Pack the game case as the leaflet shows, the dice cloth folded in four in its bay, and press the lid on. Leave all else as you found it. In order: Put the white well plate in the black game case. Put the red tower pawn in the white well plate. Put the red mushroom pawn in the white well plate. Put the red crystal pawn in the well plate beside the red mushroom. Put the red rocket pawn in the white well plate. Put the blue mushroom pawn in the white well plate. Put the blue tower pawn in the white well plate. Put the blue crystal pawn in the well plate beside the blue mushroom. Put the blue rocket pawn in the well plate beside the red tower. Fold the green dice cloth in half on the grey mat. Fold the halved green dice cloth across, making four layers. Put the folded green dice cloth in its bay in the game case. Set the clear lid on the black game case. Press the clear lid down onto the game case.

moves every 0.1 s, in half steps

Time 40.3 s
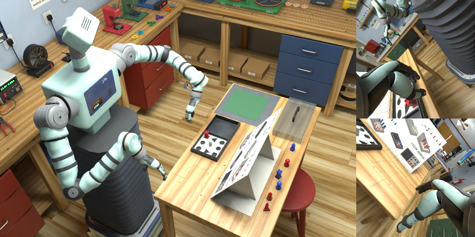C543 R460796484500600500589500454081t513490603i518589604m503590605e381780456 L500800575501600500543500590026t512480605i518441606m504442605e470752651

R498522498 L440482540500518502500
R498508498500504500500 L457488528500512502500
L475492515
hold
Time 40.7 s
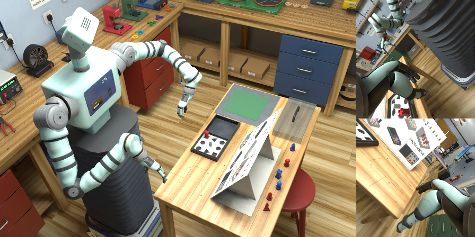C543 R460799484500600500587500450081t513490603i518589604m503590605e380781458 L492798581500600500550500587026t512480605i518441606m504442605e465747658

L496496500
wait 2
E490500
E467499
E435498
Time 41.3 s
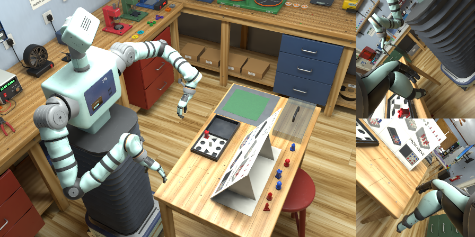C543 R460798484500600500587500451081t513490603i518589604m503590605e380781458 L492798581500600500550500587026t512480605i518441606m504442605e465747658

E403497
E377496
E360495
R497496499 E354495
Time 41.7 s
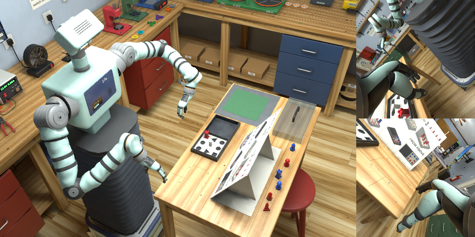C543 R460798484500600500587500451081t513490603i518589604m503590605e380781458 L492798581500600500550500587026t512480605i518441606m504442605e465747658

E360495
E377496
E405497
E439498
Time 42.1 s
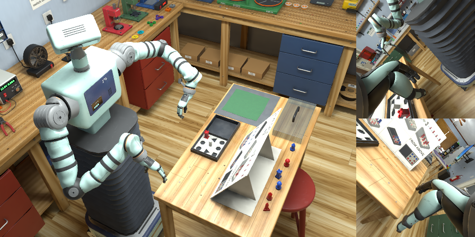C543 R460798483500600500587500451081t513490603i518589604m503590605e380781458 L492798581500600500550500587026t512480605i518441606m504442605e465747658

hold
hold
hold
hold
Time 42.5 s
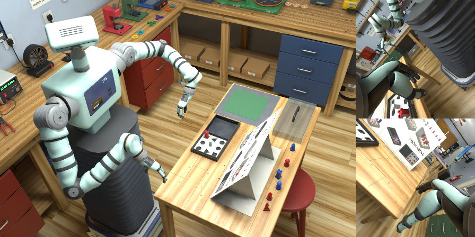C543 R460798483500600500587500451081t513490603i518589604m503590605e380781458 L492798581500600500550500587026t512480605i518441606m504442605e465747658

hold
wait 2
B500499502
B499496506
B499493510
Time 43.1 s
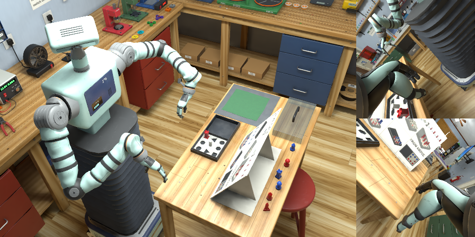C543 R460798484499600500587500451081t513490603i518589604m503590605e380781457 L492798581499600500549500587026t512480605i518441606m504442605e464747658

L494496498 B498490515
B497486521
B497482526
B497479531
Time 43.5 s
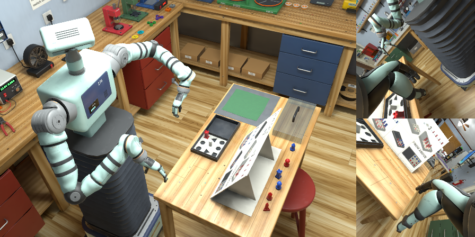C543 R460798483500600500591500458081t513490603i518589604m503590605e382781452 L484798583500600500542500591026t512480605i518441606m504442605e453747658

B497476535
B496473540
B496471545
B496468549
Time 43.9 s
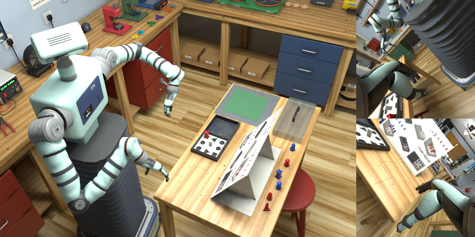C543 R461798483500600500595500470081t513490603i518589604m503590605e388781442 L472798585500600500530500595026t512480605i518441606m504442605e433747655

B495464553
B495462556
B495460560
B494457564
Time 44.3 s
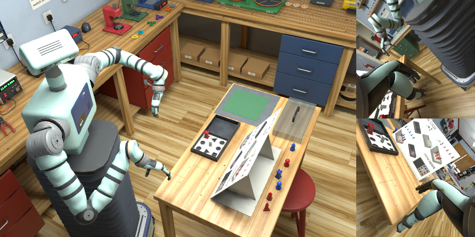C543 R463798483500600500599500488081t513490603i518589604m503590605e397781430 L455798585500600500512500599026t512480605i518441606m504442605e404747647

B494455567
B494453570
B494451573
B494449575
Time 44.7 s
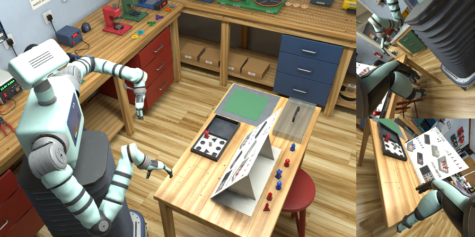C543 R464798483500600499599500510081t513490603i518589604m503590605e412781417 L434798581500600500490500600026t512480605i518441606m504442605e372747631

B494448577
B495447579
B495445581
B494444582
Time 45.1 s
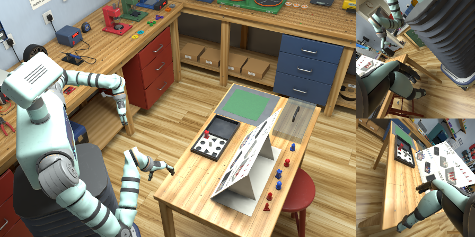C543 R466798483500600499594500534081t513490603i518589604m503590605e431781406 L413798570500600500466500594026t512480605i518441606m504442605e340747604

B494444582
B494444583
B494444584
B494444584
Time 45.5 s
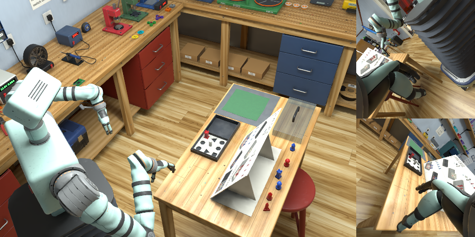C543 R468798483500600500582500557081t513490603i518589604m503590605e454781401 L394798554500600500443500582026t512480605i518441606m504442605e315747568

B494444584
B494444583
B494444582
B494445581
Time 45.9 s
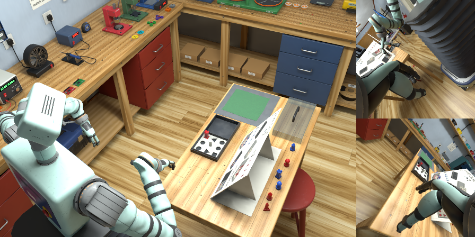C543 R469798484500600500564500576081t513490603i518589604m503590605e477781401 L380798534500600500424500565026t512480605i518441606m504442605e300747527

B494447580
B494448578
B494449575
B494450573
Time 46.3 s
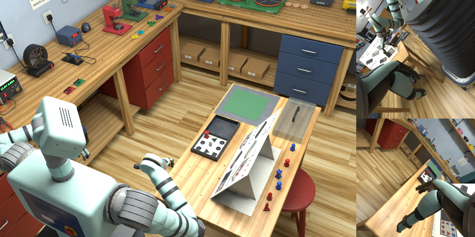C543 R470798486500600500544500590081t513490603i518589604m503590605e498781407 L371798512500600500410500544026t512480605i518441606m504442605e296747486

B495452570
B495455568
B495457565
B495459561
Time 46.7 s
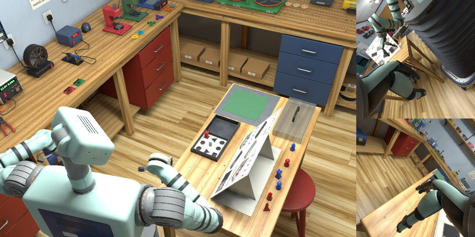C543 R471798487500600500525500597081t513490603i518589604m503590605e515781416 L369798493500600500403500525026t512480605i518441606m504442605e300747451

B495461557
B495464554
B495467550
B496469545
